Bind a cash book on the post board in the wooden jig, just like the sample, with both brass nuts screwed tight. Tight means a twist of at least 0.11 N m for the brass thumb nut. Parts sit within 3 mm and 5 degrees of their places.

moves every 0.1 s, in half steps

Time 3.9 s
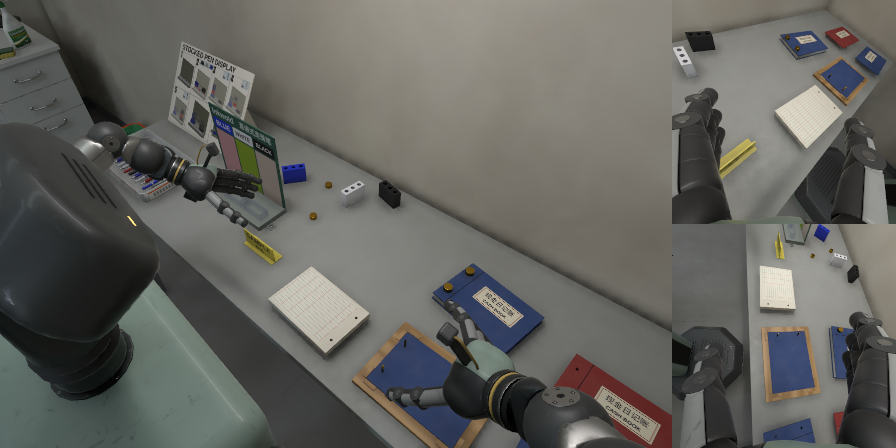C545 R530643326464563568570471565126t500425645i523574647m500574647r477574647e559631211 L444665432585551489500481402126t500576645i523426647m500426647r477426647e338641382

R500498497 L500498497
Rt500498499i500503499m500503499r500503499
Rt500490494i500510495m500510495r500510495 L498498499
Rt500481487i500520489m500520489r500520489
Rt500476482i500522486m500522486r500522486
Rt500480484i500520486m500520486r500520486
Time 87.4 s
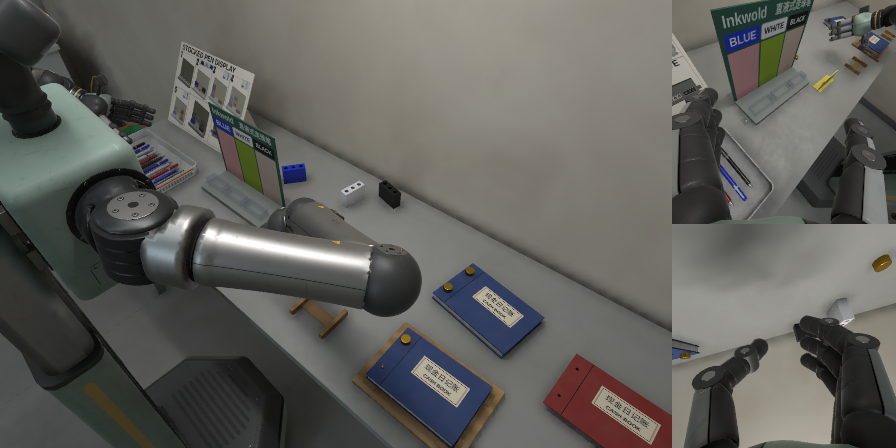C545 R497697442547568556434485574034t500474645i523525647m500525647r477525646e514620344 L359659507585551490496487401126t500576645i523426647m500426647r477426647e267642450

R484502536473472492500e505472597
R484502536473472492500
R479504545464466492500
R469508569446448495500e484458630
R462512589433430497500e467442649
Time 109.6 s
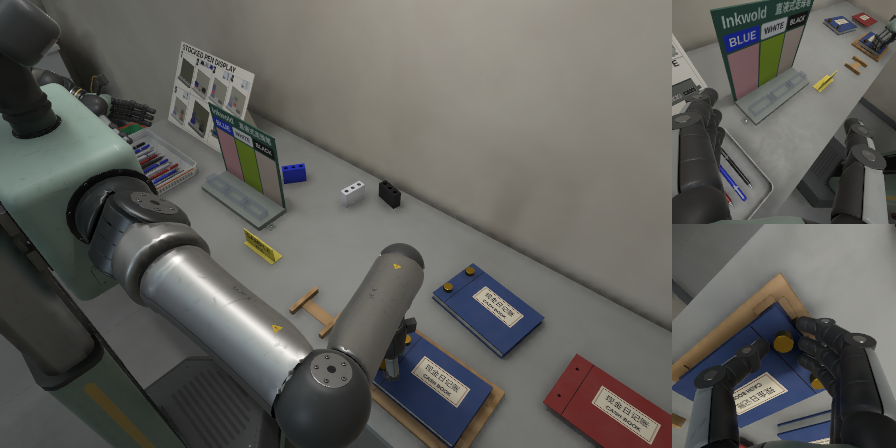C545 R519709358500600500465500593030t500475645i523522646m500523646r477522646e493610296 L359659507585551490496487401126t500576645i523426647m500426647r477426647e267642451

R498498499500382500500
R498500499502384501500
R498500499502382501500
R498498499501382498500
R498498499501380498500
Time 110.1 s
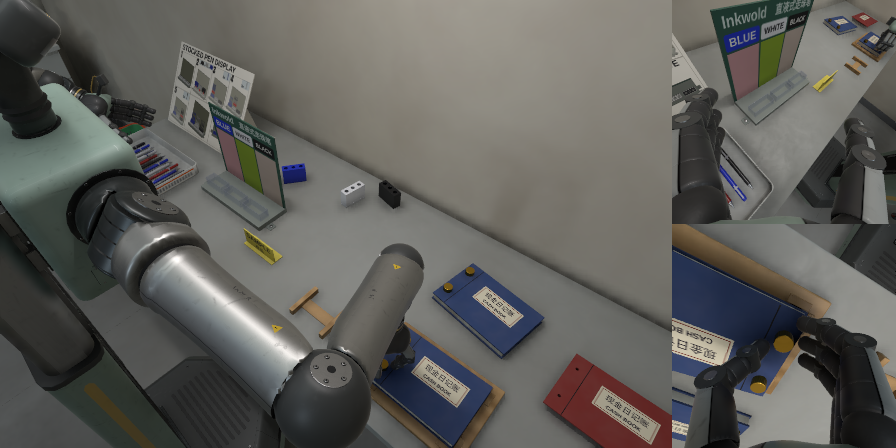C545 R519709358500600500401500511030t500475645i523522646m500523646r477522646e493610296 L359659507585551490496487401126t500576645i523426647m500426647r477426647e267642451

R498498499500382500500
R498498499502380501500
R498500499502380501500
R498500499501380498500
R498498499501382498500
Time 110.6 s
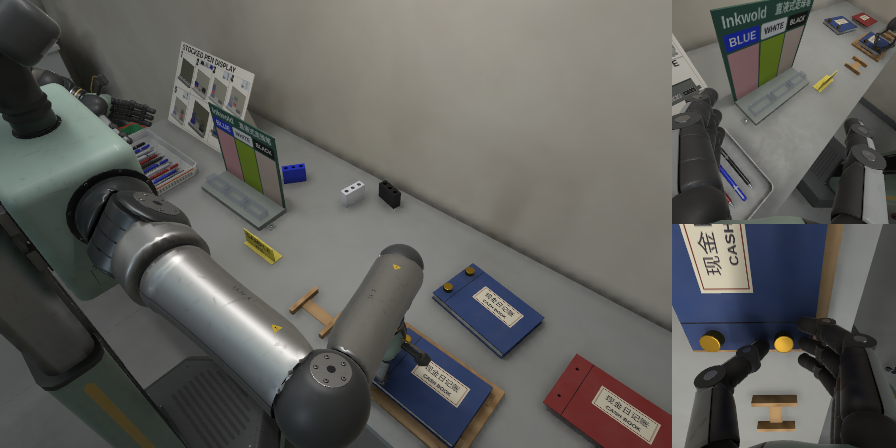C545 R519709358500600500446500416030t500475645i523522646m500523646r477522646e493610296 L359659507585551490496487401126t500576645i523426647m500426647r477426647e267642451

R498498499500384500500
R500498500500382500500
R500500500502382501500
R498502499502382501500
R498502499503384500500
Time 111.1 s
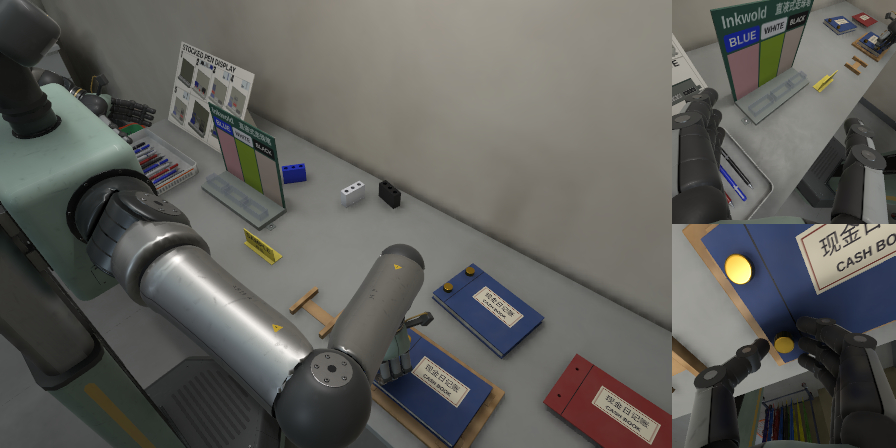C545 R519710358499600500551500414030t500475645i523522646m500523646r477522646e493610296 L359659507585551490496487401126t500576645i523426647m500426647r477426647e267642451

R498502499501390498500
R500500500500432500500
R500500500500474500500
hold
hold
